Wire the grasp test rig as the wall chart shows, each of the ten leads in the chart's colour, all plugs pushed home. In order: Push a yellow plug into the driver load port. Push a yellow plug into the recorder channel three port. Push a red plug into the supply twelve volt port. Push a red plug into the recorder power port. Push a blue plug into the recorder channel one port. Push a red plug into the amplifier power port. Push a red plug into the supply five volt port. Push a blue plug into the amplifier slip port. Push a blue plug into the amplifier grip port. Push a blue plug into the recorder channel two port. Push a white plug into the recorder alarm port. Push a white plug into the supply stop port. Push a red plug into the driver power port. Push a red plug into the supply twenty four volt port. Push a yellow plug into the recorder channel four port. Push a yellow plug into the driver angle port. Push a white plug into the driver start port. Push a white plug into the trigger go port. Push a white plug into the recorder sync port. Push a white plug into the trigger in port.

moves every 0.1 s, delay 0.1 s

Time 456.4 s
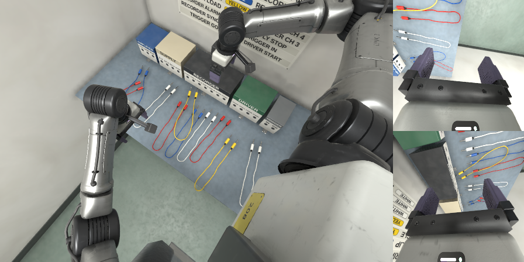C571 R525637360501600503442503419094e605576352 L447639306498600499443498418094e437620229 E445572

hold
E496493
E486468
E474434
E464405
E460394
E463403
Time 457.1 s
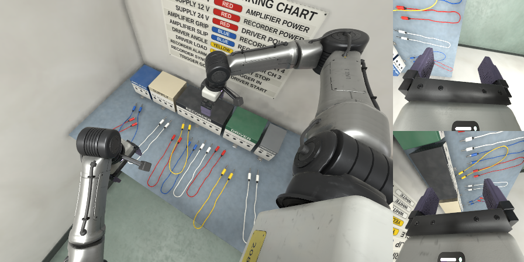C562 R518640354500600503449503414094e598579353 L445642293498600499450498413094e441623216 E439555

E473431
hold
hold
hold
hold
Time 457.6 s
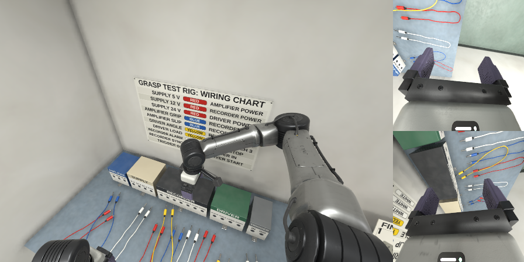C539 R497650349500600503461503408094e577589359 L433652278498600499463498407094e441633201 E432538

hold
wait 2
B505500500
B518500500
B534500500
B545500501
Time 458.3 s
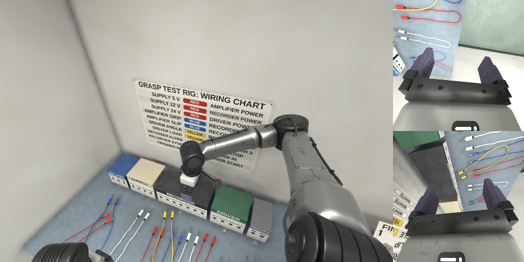C537 R494649352500600503462503408094e571588364 L431651281499600499463498407094e435632205 E432538

B547500501
B539500501
B524500500
B508500499
B499500495
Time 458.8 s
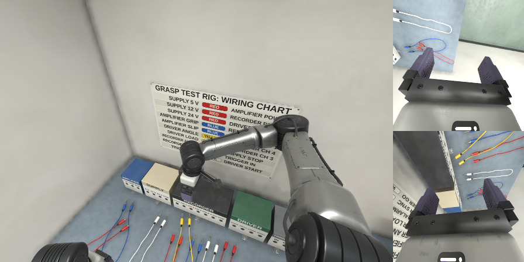C537 R497649351500600504463503407094e578588363 L435651279498600499465498406094e445633202 E432538

B498500489
B499500482
B500500476
B500500470
B500500464
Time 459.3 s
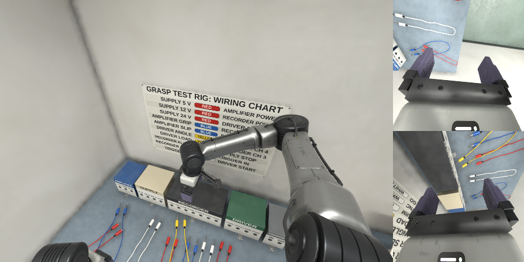C538 R498648348500600503461503408094e580586358 L434649278498600499463498407094e442631202 E432538

B500500458
B501500453
B501500448
B500500443
B500500438
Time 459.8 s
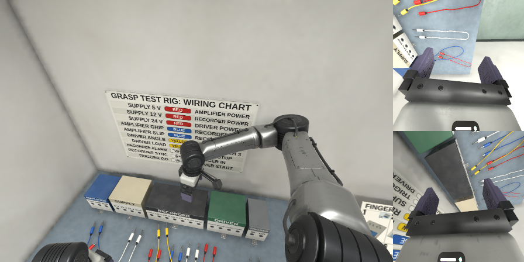C538 R504650349500600503459503409094e589589356 L439652280498600499460498408094e444634205 E432538

B500500434
B500500430
B500500427
B500500424
B500500421
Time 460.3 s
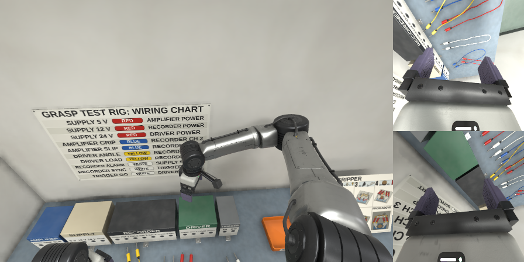C538 R502651352500600503457503410094e587590357 L435653285498600499458498409094e439634211 E432538

B500500419
B500500418
B500500417
B500500417
B500500416
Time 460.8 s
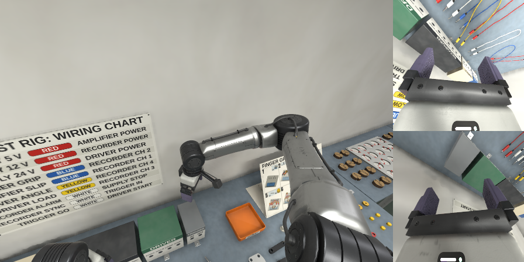C538 R504650354500600503456503410094e589588358 L436652287498600499458498409094e440633212 E432538

B500500417
B500500418
B500500419
B500500422
B500500424
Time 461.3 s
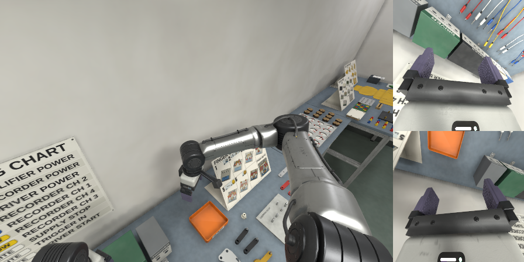C538 R506652350500600503457503410094e591591356 L440654283498600499459498409094e444636208 E432538

B500500428
B500500431
B500500434
B500500438
B500500444
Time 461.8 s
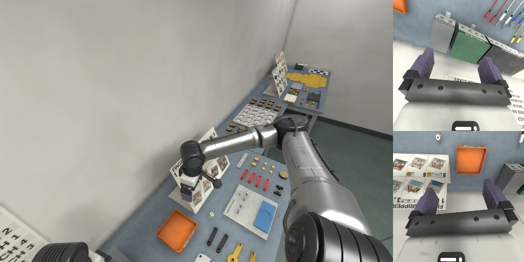C539 R503652351500600503457503410094e587591356 L436654284498600499458498409094e440635209 E432538

B500500448
B500500453
B500500459
B500500465
B500500471
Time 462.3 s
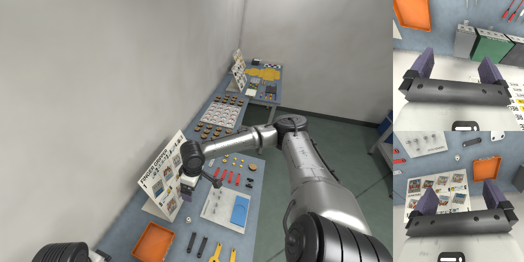C538 R496653348500600503459503409094e579591356 L431654279498600499461498408094e437636203 E432538

B500500477
B500500483
B500500489
hold
hold
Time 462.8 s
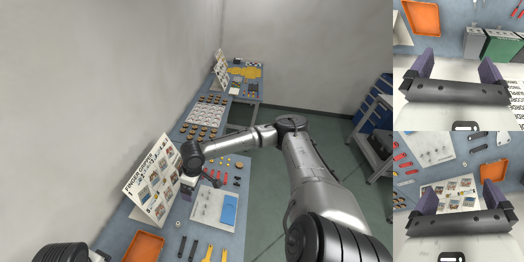C538 R500647354500600503462503407094e580585366 L437649283498600499464498407094e446630206 E432538

hold
E506501
E521504
E545509
E572515
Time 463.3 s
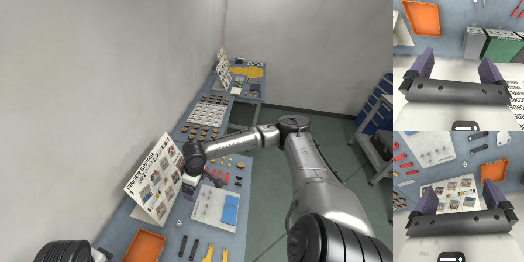C538 R493651347500600504461503408094e573590356 L429653276498600499462498407094e436635199 E435538

E599520
E623525
E643529
E658532
E667534
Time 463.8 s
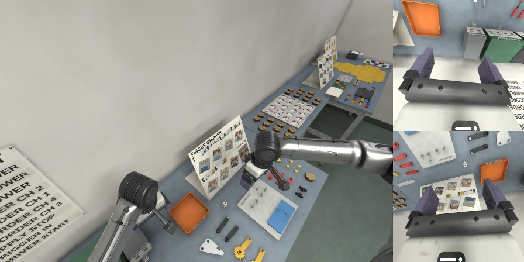C544 R554646341501600503424503436094e630585313 L465648307498600500425498434094e437629234 E470546

E671535
E668535
E659533
E645529
E626525
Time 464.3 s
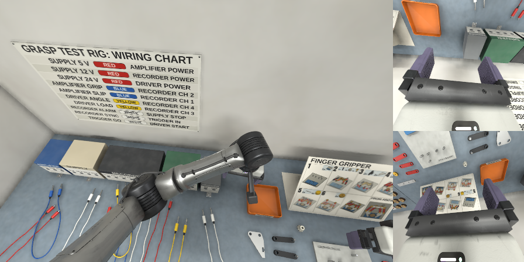C554 R618644256503600501402503522094e642583179 L537646307498600501402498520094e463628285 E522556

E603521
E575515
E545509
hold
hold
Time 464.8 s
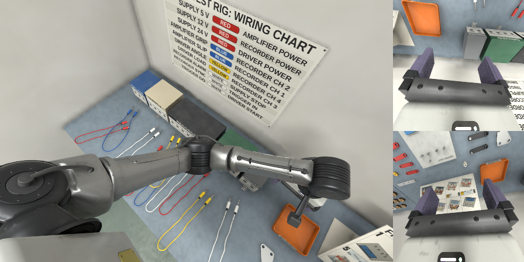C561 R612641187503600499432503573094e589580109 L574643274500600502431498572094e501625298 E549562

hold
hold
hold
hold
L496500502
L491500504500499500495e493500511
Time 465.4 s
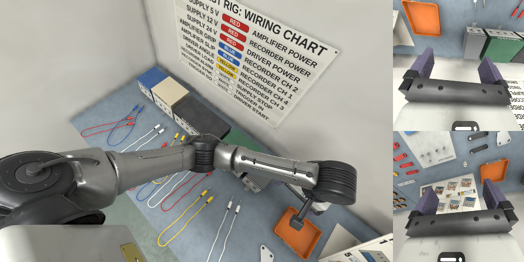C562 R610641182503600499436503576094e582580106 L575643271500600502434498575094e503625299 E550562

L485500507501499499500e489498519
L480500510501499499489e485497524
L474500513501498499500e480496530
L470500515501497499491e476493535
L467501517501497499500e474490537
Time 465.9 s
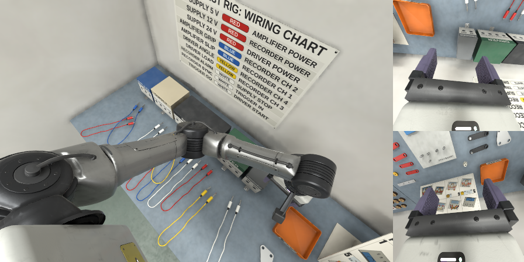C562 R610641182503600499436503576094e582580106 L563643276502600504432498573077e494623313 E550562

L466501518501498499493e472487537
L465501519501498499500e470484536
L465501519501497499495e469481535
L465502520501497499500e468478533
L466502521501497499496e467478530
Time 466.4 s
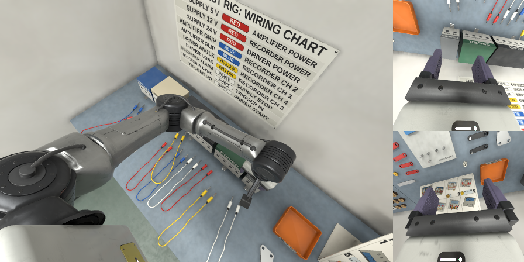C562 R610641182503600499436503576094e582580106 L544644287504600507428498570065e477613333 E550562

L468502522501496499500
L469502523500495500496e464493518
L469502524500495500500
L470502526501495500496
L470502526502495500500
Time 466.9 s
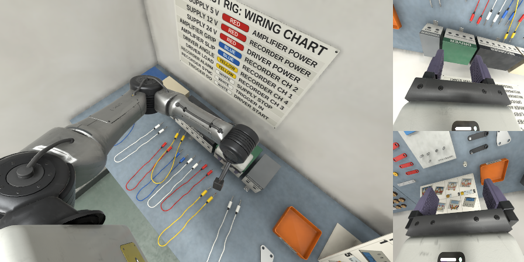C562 R610641182503600499436503576094e582580106 L526644300505599509422498563053e456608343 E550562

L469502526502495499496
L469502526501495499500
L470502526501495500496
L471502525501495500500
L472503525501495499496
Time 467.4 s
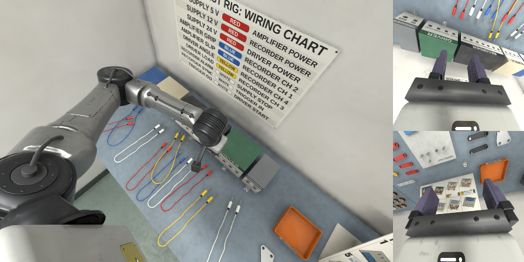C562 R610641182503600499436503576094e582580105 L510646314505599512417498555045e433603347 E550562

L471502525501495499500e460482502
L470502525501495500496
L470502526501495499500
L470502525501495499496
L470502525501495500500
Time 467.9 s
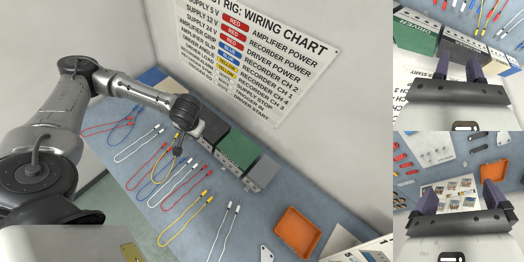C562 R610641182503600499436503576094e582580105 L493647328506599514412498547033e411592346 E550562

L472502526502496499496
L473502525502496499500
L473502523501495500500
L477502520501496500500
L482501517501497499497
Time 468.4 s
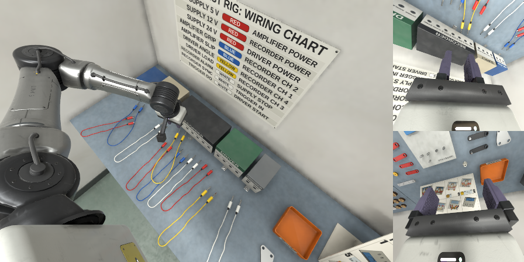C562 R610641182503600499436503576094e582580106 L478648341505598517408498539029e396582341 E550562

L487501512
L490500508500498500500
L495500504
hold
hold
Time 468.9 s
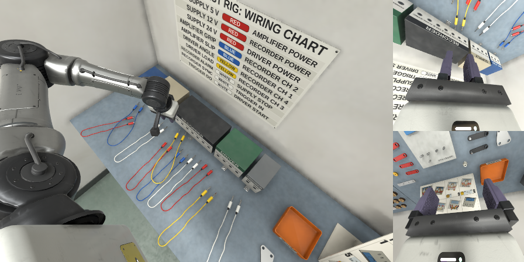C562 R610641182503600499436503576094e582580105 L474648345505598518407499537026e392578340 E550562

hold
hold
hold
L501500499
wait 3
R500501500 L500501501
R500505500e500504500 L500505500e501503500
R500511500e500510500 L500511500e501509500
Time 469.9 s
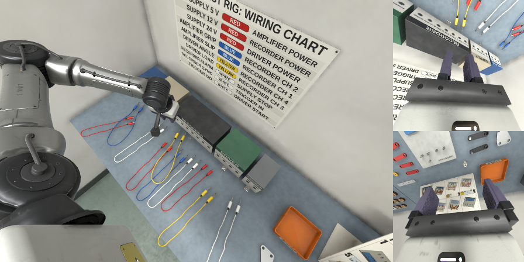C562 R610641182503600499436503576094e582580106 L474648345505598518407499537026e392579340 E550562

R500516500e500515500 L500516500e500515500
R500520500e500519500 L500520500e500518500
R500521500e500520500 L500521500e501519500
R500520500e500519500 L500519500e500518500
R500519500e500518500 L500518500e500518500
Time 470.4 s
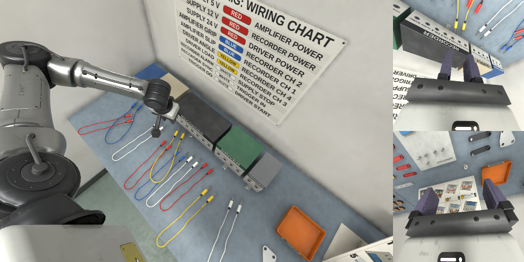C562 R606642177503600499436503577094e578581101 L471649341505598518407499537026e389579337 E550562

R500517500e500518500 L500517500e500518500
R500518500e500518500 L500518500e500518500
R500518500e500518500 L500518500e500518500
R500518500e500518500 L500518500e500518500
R499517500e500518500 L500517500e500518500
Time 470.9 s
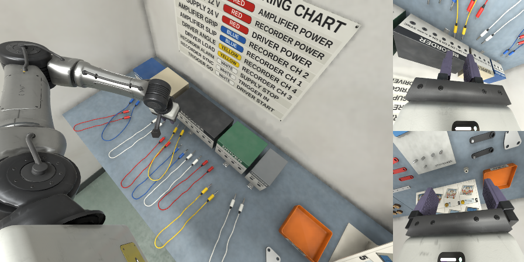C562 R605647176503600498438503579094e575586101 L476654344506598517408499540026e394584342 E550562

R499519500e500519500 L500519500e500519500
R500519500e500519500 L500519500e500519500
R500518500e500518500 L500518500e500518500
R500517500e500518500 L500517500e500518500
R500519500e500519500 L500519500e500519500
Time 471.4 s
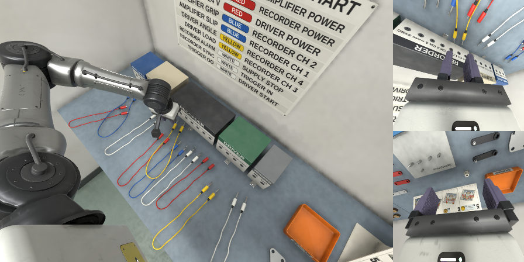C561 R610644176503600499437503577094e581583100 L476651341506598518407499538026e394582337 E550562

R500520500e500519500 L500520500e500519500
R500519500e500518500 L500519500e500518500
R500518500e500518500 L500518500e500518500
R500518500e500518500 L500518500e500518500
R500517500e500517500 L500517500e500517500
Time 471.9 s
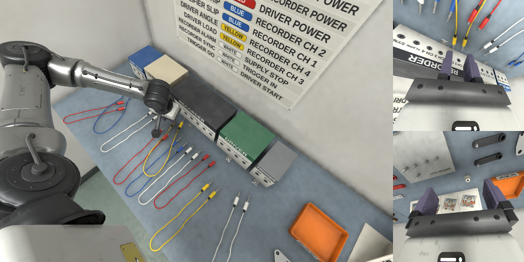C562 R609645180503600499436503577094e581584104 L475652344506598518407499538026e394583340 E550562

R500516500e500516500 L500516500e500516500
R500516500e500516500 L500516500e500516500
R500514500e500515499 L500514500e499516500
R500509500e500512499 L500509500e498514500
hold
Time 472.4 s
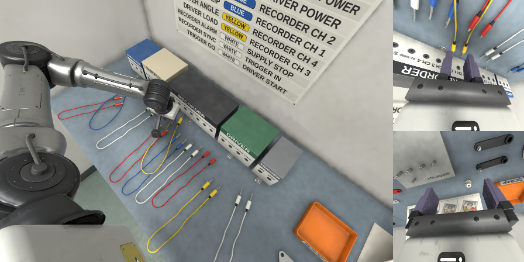C562 R608646181503600499436503577094e580585105 L474653345506598518407499537026e392584341 E550562

hold
R501500500
hold
hold
L501504501
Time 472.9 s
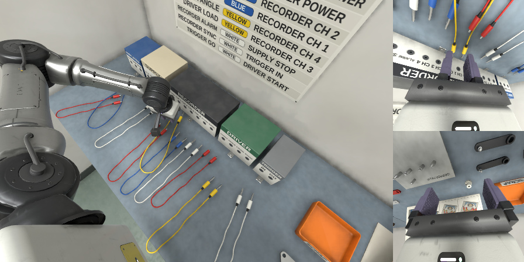C562 R609642183503600499435503576094e582581107 L473649346505598518407499536026e391580341 E550562

L503507504499500501500
L505511506498500501500
L506514509498500501500
L506516509498501501500
L507516509497500501500
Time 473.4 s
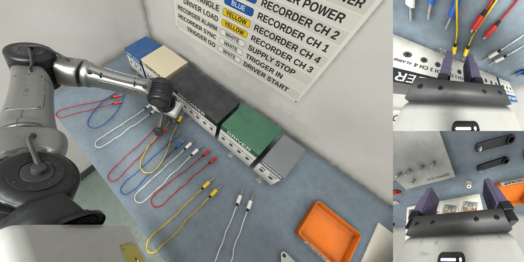C562 R609642183503600499435503576094e582581107 L476655349504599515407498537026e395584342 E550562

L508516509497500501500
L507516510498500501500
L505515508498500501500
L503514505
L502512503499501500500
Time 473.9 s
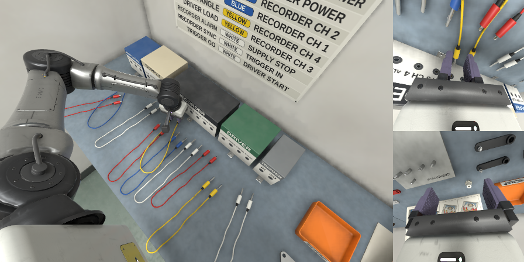C562 R609642183503600499435503576094e582581107 L479663354502599510407498537026e400590344 E550562

L501510502
L500509501500500500500
L500510501
L500510500
L500510500
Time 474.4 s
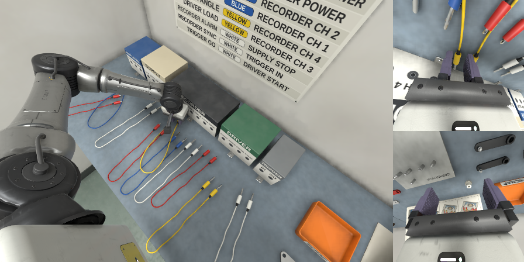C562 R609642183503600499435503576094e582581107 L479669355502600509407498537026e402592344 E550562

L500509500
L500507500
L500504500
hold
hold
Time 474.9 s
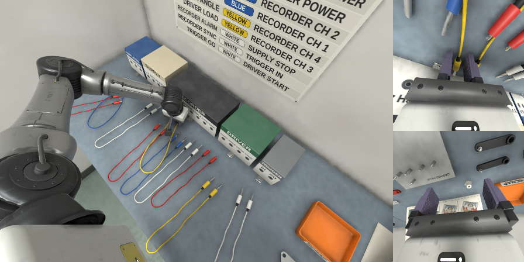C562 R609642183503600499435503576094e582581107 L479673355502600510407498537026e402594343 E550562

L500500500500500500474
hold
hold
hold
hold
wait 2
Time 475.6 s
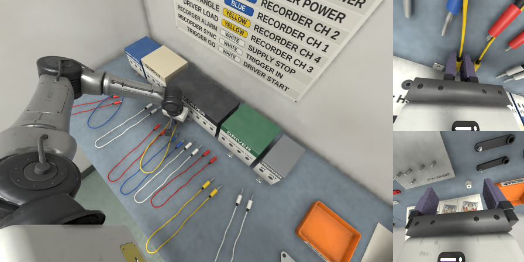C562 R609642183503600499435503576094e582581107 L479673355502600510407498537012e402594343 E550562

hold
L500496499
L500492498
L499488497
L499486496
L498486495
